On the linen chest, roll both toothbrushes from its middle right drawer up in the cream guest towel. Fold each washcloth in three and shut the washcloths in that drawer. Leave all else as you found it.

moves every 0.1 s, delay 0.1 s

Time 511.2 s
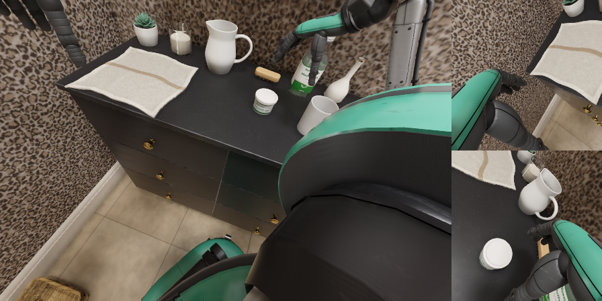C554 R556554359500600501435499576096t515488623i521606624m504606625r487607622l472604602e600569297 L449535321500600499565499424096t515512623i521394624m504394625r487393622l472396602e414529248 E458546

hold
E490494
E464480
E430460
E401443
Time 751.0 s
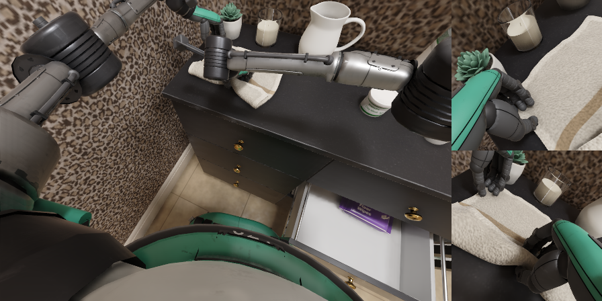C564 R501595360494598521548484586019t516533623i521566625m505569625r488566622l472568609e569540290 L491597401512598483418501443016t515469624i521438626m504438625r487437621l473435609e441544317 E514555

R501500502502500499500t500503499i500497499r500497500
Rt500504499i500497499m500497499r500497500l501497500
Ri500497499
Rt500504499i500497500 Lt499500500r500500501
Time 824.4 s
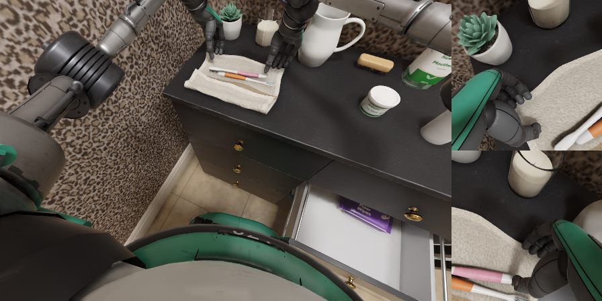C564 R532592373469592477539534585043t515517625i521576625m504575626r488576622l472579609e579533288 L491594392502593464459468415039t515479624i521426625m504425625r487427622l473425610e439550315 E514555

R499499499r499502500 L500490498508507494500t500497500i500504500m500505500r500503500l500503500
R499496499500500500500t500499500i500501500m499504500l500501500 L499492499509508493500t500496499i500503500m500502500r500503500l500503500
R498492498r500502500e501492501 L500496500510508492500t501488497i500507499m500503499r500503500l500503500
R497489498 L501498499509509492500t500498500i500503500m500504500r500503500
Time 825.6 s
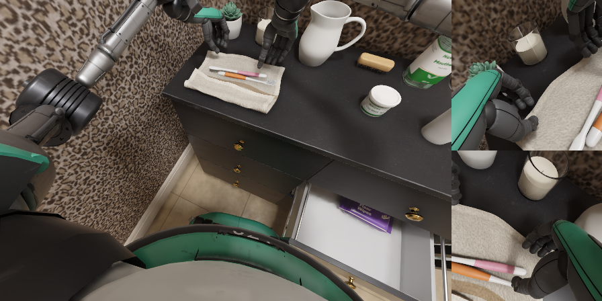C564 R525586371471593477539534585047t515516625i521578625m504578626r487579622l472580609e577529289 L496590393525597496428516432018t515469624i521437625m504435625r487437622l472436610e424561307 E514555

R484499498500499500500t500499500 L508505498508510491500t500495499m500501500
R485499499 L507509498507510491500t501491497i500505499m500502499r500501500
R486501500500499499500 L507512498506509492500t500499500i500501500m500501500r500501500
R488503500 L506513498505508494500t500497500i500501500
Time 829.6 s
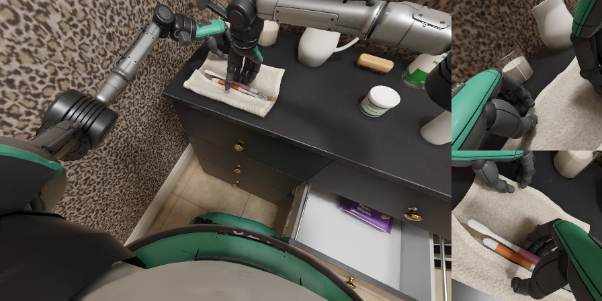C564 R502592356471593477543534584049t515515625i521579625m504579626r487579622l472581609e572530290 L502596392546589505421543456010t515466624i521441625m504440625r488440622l472438610e429569305 E514555

Rm499500500
hold
Lt498512502
R499501500 Lt498511502
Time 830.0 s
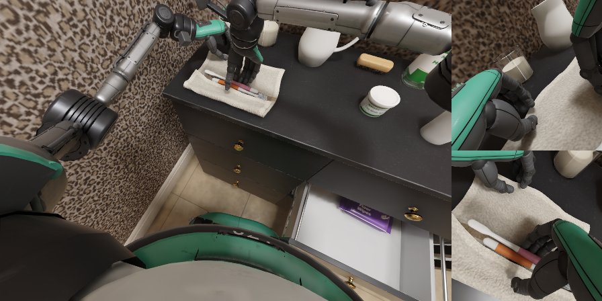C564 R502592356471593477542534584049t515515625i521579625m504580625r487579622l472581609e572530290 L502596392546589505421543456012t515467624i521441625m504440625r488440622l472438610e429569305 E514555

hold
hold
Rm501500500
Lt498510503
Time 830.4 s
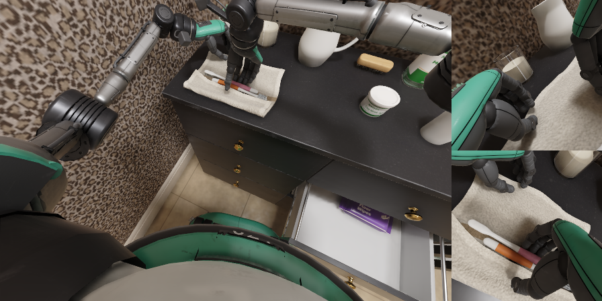C564 R502592356471593477542534584049t515515625i521579625m504580625r487579622l472581609e572531290 L502596392546589505421543456012t515467624i521441625m504440625r488440622l472438610e429569305 E514555

hold
Rm500499500
Lt498510502
hold
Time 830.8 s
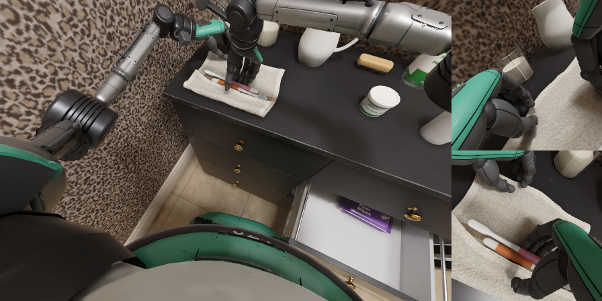C564 R502592356471593477542534584049t515515625i521579625m504579625r487579622l472581609e572531290 L502596392546589505421543456011t515467625i521441625m504440625r488440622l472438610e429569305 E514555

Lt498510501
R500501501m500499499
R500501501502500499500t500502500i500498501m500497500r500498500l500498500 Lt499509501
R500502501504500498500t500504500i500498500m500499500r500494500l500494500e501495500
R500502501505500497500t501510499i500495500m500498500
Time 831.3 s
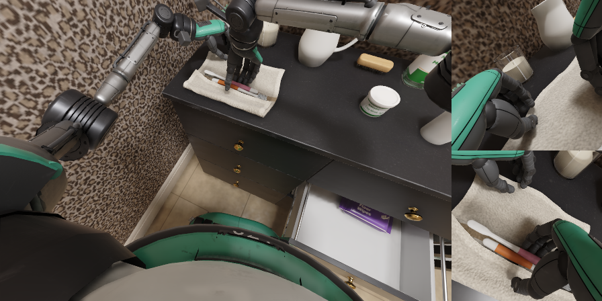C564 R502592356472594479543532585047t515515625i521578626m504578625r487578622l472580609e572531290 L502596392546589505421543456011t515466624i521441625m504440625r488440622l472438610e429569305 E514555

R500502501506500497500t501518497i499491498m500495499r500495500l500495500
R499502500507500497500t501518496i499490498m500494499r500496500l500496500
R500502500508500496500t500510498i500494499m500495499r500495500l500496500
R499502499508500496500t499489502i500503501m500500501r500501500l501501500
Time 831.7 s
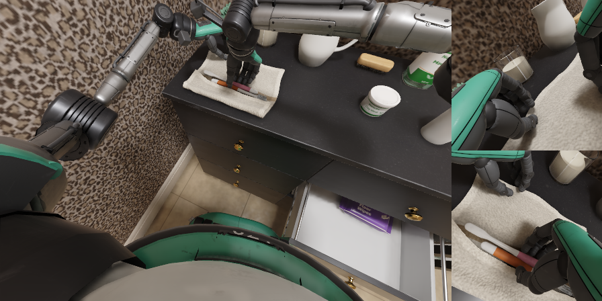C564 R502593356476596488544522587022t516534622i520568624m504572624r487572622l472573609e573529290 L502596392546589505421543456011t515466624i521441625m504440625r488440622l472438610e428569305 E514555

R499502499508500496500t499486503m500501501
R500503499508500496500i500504501
R500502499507500496500l500501500
R499502499506500496500t500499500 Lt498508501
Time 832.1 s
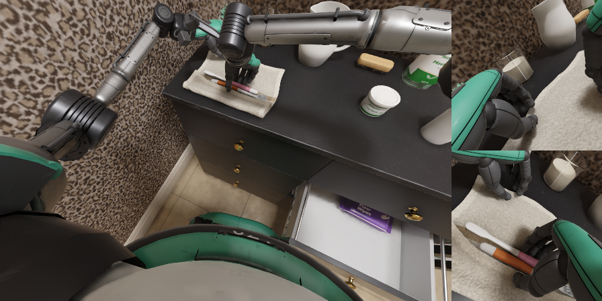C564 R502594356481598500545509589036t515522624i521572625m504572625r487573622l473575609e573528290 L502596392546589505421543456011t515466624i521441625m504440625r488440622l472438610e429569305 E514555

R499501499504500497500
R499501499503500498500
Lt498508502
R499501499t500498500i500502500m500502500r500502500l500502500
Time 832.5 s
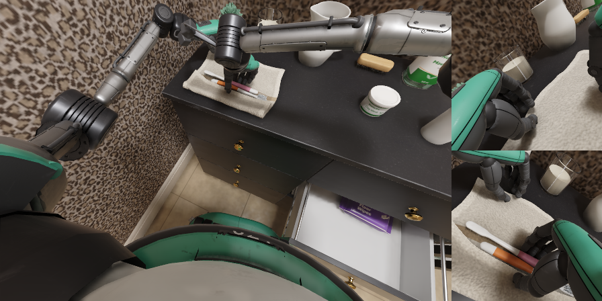C564 R502594356485599506545502589036t515521624i521572625m504572625r487573622l473575609e572527290 L502596392545589505421543456011t515466624i521441625m504440625r488440622l472438610e429569305 E514555

R499501498500500500500t500497500
R498501496t500496500i500502500m500502500l500502500
R498501496t500495500i500502500m500502500r500502500l500502500e499496500
R497500495t500495500i500502500m500503500l500502500
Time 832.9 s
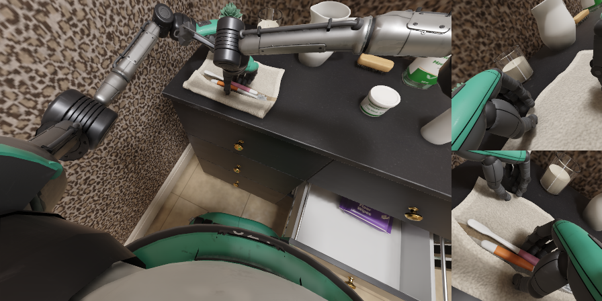C564 R502594354485599506545501589040t515519624i521575625m504575625r487575622l473577609e572527290 L502596392545589505421543456011t515466624i521441625m504440625r488440622l472438610e428569305 E514555

R497500495501500500500t500494500i500503500m500504500r500503500l500503500
R497501495t500495501
R497501495t500494501i500503500m500503500r500503500l500503500
R497501495i500503500r500503500l500503500 Lt498508501
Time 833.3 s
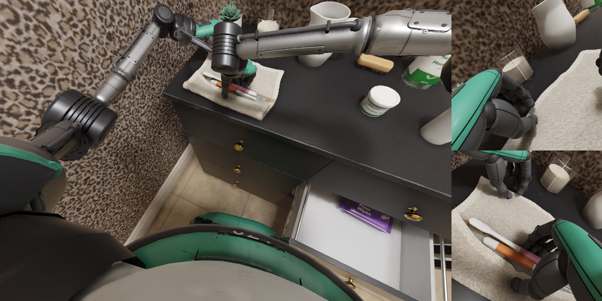C564 R500594352485599507545500589049t515514624i521578625m504579625r487578622l473580609e572526290 L502596392545589505421543456011t515466624i521441625m504440625r488440622l472438610e429569305 E514555

R497501495500500499500t500494500i500504500m500503500r500504500l500504500
R497501495
R497501494t500494499i500504500m500504500r500504500l500503500
R497501494t500494499m500504500l500503500
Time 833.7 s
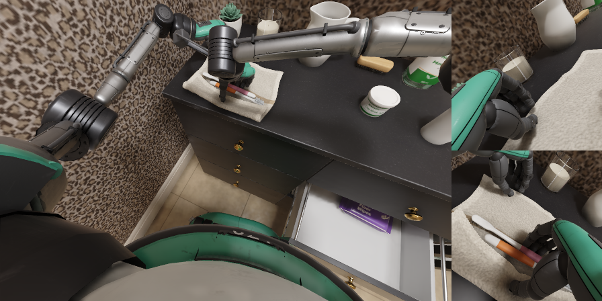C564 R499594350486599507545500589057t515510625i521582625m504582625r487582622l472584609e571526291 L502596392545589505421543456011t515466624i521441625m504440625r488440622l472438610e429569305 E514555

R498501495t500493499i500504500m500506500r500504500l501502500
R498501495501500500500l500503500 Lt498507501
R497500495t500494500i500504500m499506500r500504500l501502500 Lt498507502
R497500495t500495500m499505500
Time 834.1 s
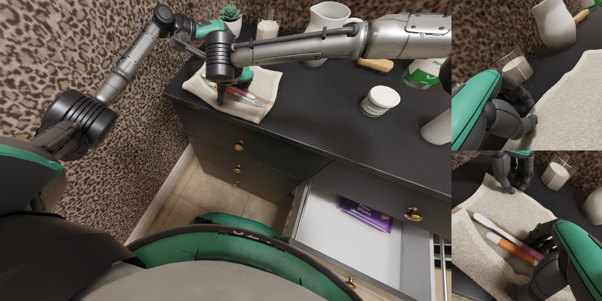C564 R498594348486599508545499589069t515504624i521587625m504589625r487587622l473588609e572526290 L502596392545589505421543456011t515466624i521441625m504440625r488440622l472438610e429569305 E514555

R497501495t499494500i500504500m499505500r500504500l500504499
R497501495500500499500t499495500i500503500m500502500r500504500l499505498
R497501495t499494499i500504500m501501500r500505500l499505498
R497501495t500494499i500504500m501501500l500504499
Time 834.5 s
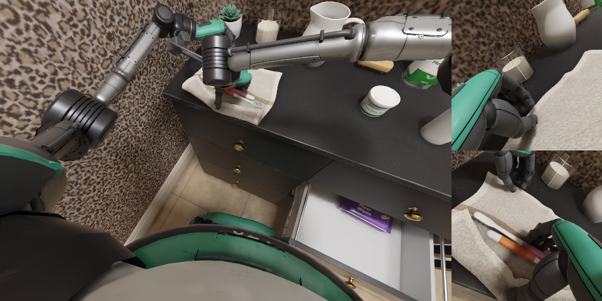C564 R497594345487599509546498589079t515499624i521591625m504594625r487592622l473592608e571526291 L502596392545589505421543456010t515466625i521441625m504440625r488440622l472438610e429569305 E514555

R497501495501500500500t500493499i500505500m500503500r500505500l499506498
R497501495t500495500i500503500m500502500r500503500
R497501495501500499500t500495500i500505500m500505500r500505500l500505498
R497501495501500499500t500502501i500502500r500502499l500502499
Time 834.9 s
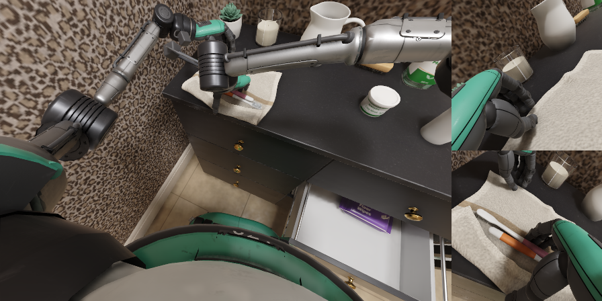C564 R496595343487599510546497589090t515491623i521597625m504597625r487597622l472597606e571526291 L502596392545589505421543456010t515466625i521441625m504440625r488440622l472438610e429569305 E514555

R497501495t500500501i500502501m500507500r500506499l500505498e496497501
R498501496501500499500t500501501i500502500r500504500 Lt498508501
R498501497t500498500i500504500m500505500r500505500l500503498
R499501498501500500500
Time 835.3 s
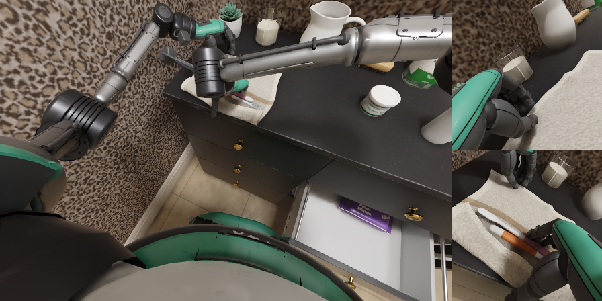C564 R495595341488599511545495589096t515491624i521601626m504605625r487603622l472600604e569525291 L502596392545589505421543456010t515466624i521441625m504440625r488440622l472438610e428569305 E514555

Ri500504499m499500500
Ri500501500m500498500
Rm500497500
Rm500497500
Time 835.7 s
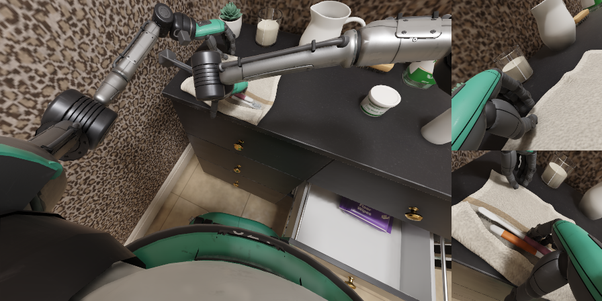C564 R495595341488599512545494589096t515490624i521604625m504606625r487605621l473599605e569525291 L502596392545589505421543456011t515466624i521441625m504440625r488440622l472438610e428569305 E514555

Rm500497500
Lt498507501
R500499501499500500500t500501500i500499500m500497500r500498500l499502499
R501498502496500502500m500497501 L500505501
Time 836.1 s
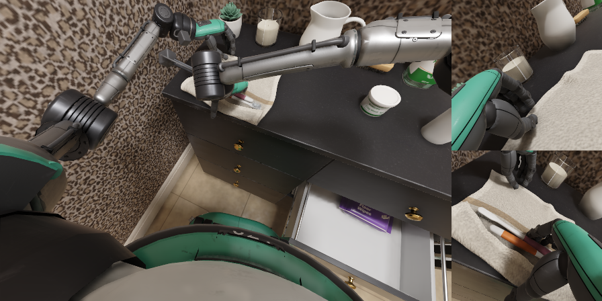C564 R495595341488599512545495589096t515490624i521603625m504604625r487604621l473599605e569525291 L502596392545589505421543456011t515466624i521441625m504440625r488440622l472438610e428569304 E514555

R501496504493501504500t500503500i500497500m500496500r500497500l500501500 L501505502
R501496504491501505500i500499500m500498500r500497500 L502505503
R501496504491501505500t500502500i500498500m500499500r500497500l500499500 L503505504
R502496505491501505500t500501500m500498500l500499500 L504505505
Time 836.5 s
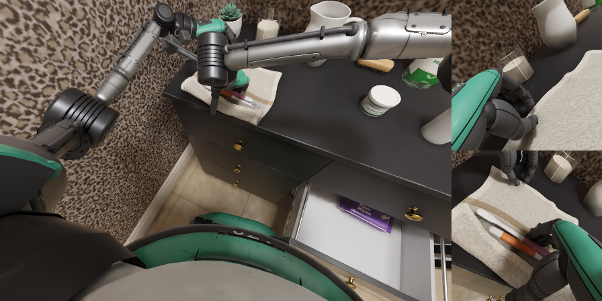C564 R495593341483599502546506589093t515493624i521601625m504601625r487601621l472600605e571526291 L503596393545589505421543456012t516467624i521441625m504440625r488440622l472438610e429568305 E514555

R502496505490501505500t500502500i500498500 L505505506t497505501
R502496505490501505500i500498500m500497500r500499500l500498501 L505505506
R502496505491501505500t500502500i500499500m500499500r500497500l500499501 L505505506
R502498504493501504500i500498500m500497500r500498500 L505505505t496504501
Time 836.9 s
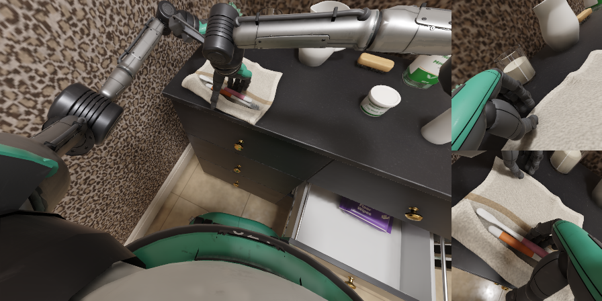C564 R495591343476597489547521586088t515495624i521598625m504599625r487599621l472598605e573527290 L504596395545589505421543456012t516467624i521441625m504440625r488440622l472438610e432567307 E514555

R501499503495501503500t500503500i500497500m500496500r500497500l500499501 L505505505
R501499503497501502500t500507501i500497501m500498501r500495500l500495502 L504505505
R501500503498501501500t500512501i500495501m500497501r500494500l500495502 L503505505t497504501
R501501503498501501500t500516501i500492501m500496500r500495500l500496502
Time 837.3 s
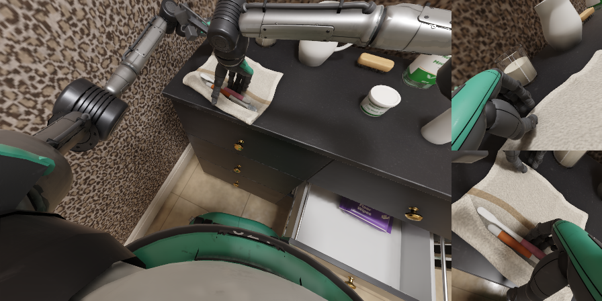C564 R496591344472595483547528584081t515500624i521596626m504597625r487594621l473594608e573528290 L506596397545589505421543456011t515466624i521441625m504440625r488440622l472438610e435566308 E514555

R501501503 L502505502t496504501
R501500502499501500500t500493499i500501499r500502500l499504498
hold
Rm499499500l500503499
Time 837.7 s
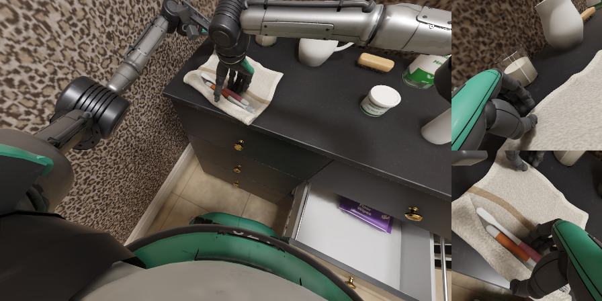C564 R496591344472594482548530583069t515508625i521591626m504593625r487592621l472593608e573529290 L507596397545589505421543456010t515466624i521441625m504440625r488440622l472438610e436565309 E514555

hold
hold
Rt500500501i500499500m500499500r500499500l500499501 L499504501
R501499501501500500500i500499500m501500500r500500501e500495500 L499501500t498505501
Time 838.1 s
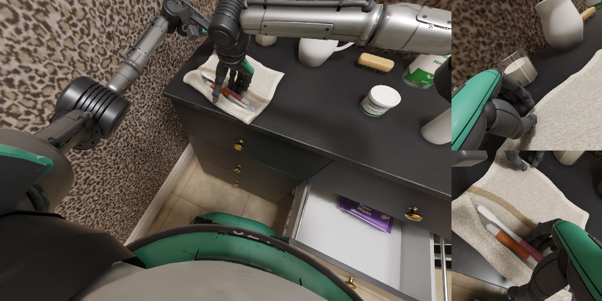C564 R496591344472594482548530583077t515501624i521593625m504593625r487593621l472595607e573529290 L507596397545589505421543456010t514465624i521441625m504440625r488440622l472438610e436565309 E514555

R502497502t500501500r500499500 L498496498t498506501i500499500m500499500r500499500
R503494502502501499500 L496489496
R504493502502501499500i500498500m500498500r500498500l500499501 L493484494t499507501i500497500m500497500r500497500l500497500
R505493500503501498500t500502500i500497500r500496500l500496502 L490485492498498502500t501502500r500498500
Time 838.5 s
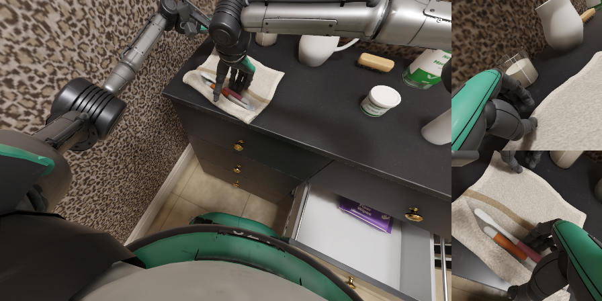C564 R497589345472595484548528583075t515502624i521592625m505593625r487592621l472594607e573527290 L506593396545589505421542455016t513470625i521440625m504439625r487439622l472437610e434565308 E514555

R506493498503502498500t500507500i500494500m499497500r500493500l501493502 L487489489496495505500t502500499i500497500m500497500r500497500l500497500
R507494496504502498500t500502500i500499500m499500500r500498500l500499501 L484493487495493507500t502499499i500497500m500497500r500497500l500497500
R508494495505502498500t500507500i500496500m500497500r500499500l500499500 L480494485494492507500
R509495494505502498500t500501500i500499500l500501500 L478495484493492507500t501503500i500496500m500496500r500496500l500496500
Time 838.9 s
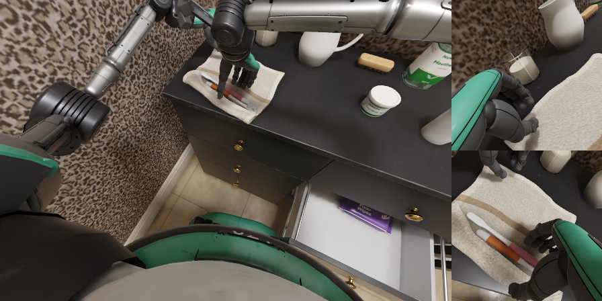C564 R500587344475596490551522583068t515506624i521588625m504590625r487587622l472589609e575525289 L499589391538592503422534447021t514471624i521436625m504436625r487435622l472433610e426565306 E514555

R510496494504502498500t500503500i500497500m500499500r500497500l500498500 L478496482493492507500
R510497493504502498500t500510500i500493500m500497500l500498500 L480497482494492507500t500505500i500495500m500496500r500496500l500495500e475492491
R511497494504502498500t500503500i500496500m500495500r500496500l500496500 L482498482494492508500t500503500i500497500l500497500e477491492
R510499494504502498500 L486499482493492508500t500504500i500496500m500497500r500497500l500496500e482491494
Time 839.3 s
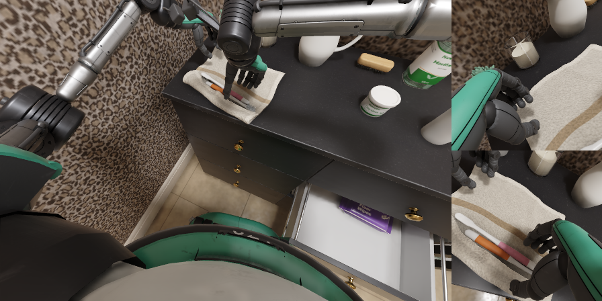C564 R504585342477597497554515583057t515513625i521582625m504587625r487585622l472587609e579523288 L490588384528596499426521436029t515475624i521431625m504431625r487431622l472429610e415563301 E514555

R510501494503502498500t500502500i500498500m500499500r500497500l500497500 L488500482492492507500m500497500r500497500
R509501493503502499500t500508499i500495500m500499500l500498500 L489501482491491507500t500503500i500497500m500497500r500497500l500497500
R509502493502502499500t500502500i500498500m500495500r500497500l500497500 L490503482491491507500t500503500m500497500r500497500
R508503494502501499500t500502500i500498500m500497500 L491502484492492507500i500498500l500498500
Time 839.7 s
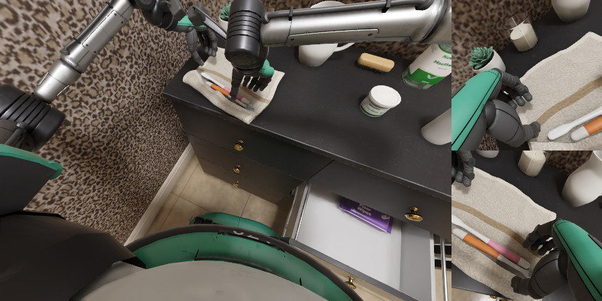C564 R508585340479598503557510582049t515517624i521579625m504584625r487582622l472583609e583522286 L485588376518598491434505425036t515478624i521428625m504428625r487427622l472425610e408560299 E514555

R507504495502501499500t500497500r500498500l500498500 L493503486493493506500t500502500m500498500r500498500
R505503496m500498500r500498500 L495502490495495505500
R504503497501501499500 L497502492496497503500
L498501496498498502500
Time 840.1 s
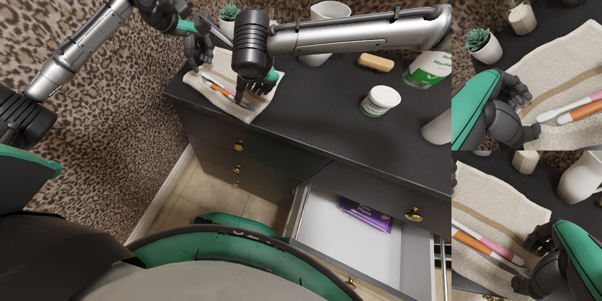C564 R511587338480598505558507581049t515515624i521578625m504580625r487579622l472581609e585522285 L482589371512598483441494420040t515481624i521426625m504426625r487425622l472424610e406558298 E514555

R500500499500500500500i500501500
hold
R500500500
hold
R500502500 L500501500
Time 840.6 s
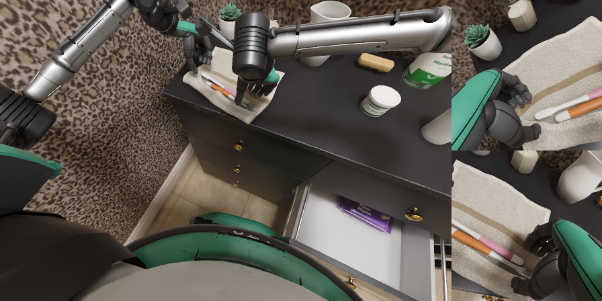C564 R511587338480598506558507581049t515515624i521579625m504579625r487579622l472581609e586523285 L481590370511598482442492419040t515481624i521426625m504425625r487425622l472424610e406558298 E514555

R500503500t500501500e497498501 L500503499t500499500i500501500m500501500r500501500l500501500
R500506500500500499500i500499500 L500506499t501495499
R501507501l500499500 L500508499501500500500t500498500m500502500r500502500
R501509501501500499500m500499500 L500509500t500497500m500501500
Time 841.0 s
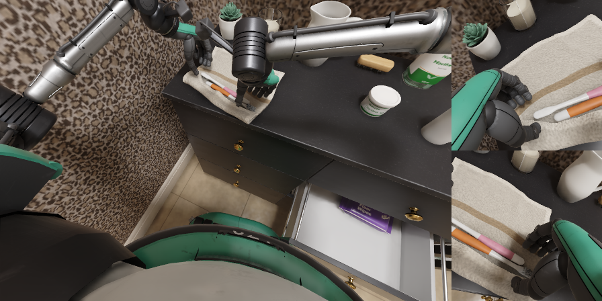C564 R511589338481598506558507581048t515515624i521578625m504579625r487579622l472581609e585522286 L481592370511598482442492419037t515478624i521427625m504426625r487426622l472424610e406559298 E514555

R501509501m500500501r500499500 L500509500501500500500t500494500i500503500m500501500r500502500l500502500
R500509500500500499500m500499500 L500509499501500500500t500501500i500499500r500503500l500503500
R500509500500500499500 L500508499t500496499i500502500m500502500r500505500l500506500
R500507501 L500506500501500500500t500503500i500501500r500501500l501500500
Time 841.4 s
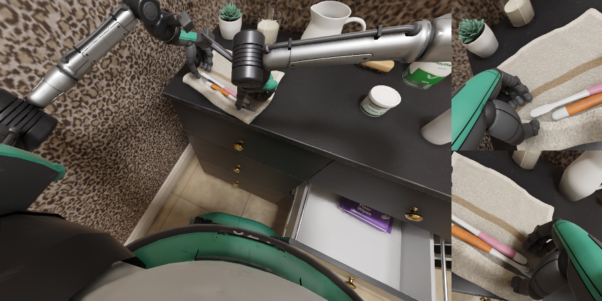C564 R511593338482598506558506581047t515516624i521578625m504578625r488578622l472580609e584524286 L481595370511598484442493419033t515476624i521428625m504427625r487429622l472427610e405560297 E514555

R500504501r500501500 L500505500t500500501i500499500m500499500r500501500l501500500
R501502500m500501500 Lt500502500i500499500r500499500
R501502500500500499500t500498500i500502500m500503500r500503500l500502500 L499503498500500500500t500503500i500497500m500497500r500496500l500497500
R501502501500499499500m500504500r500503500 L499503497500499500500t500505500m500497501r500494500l500495500
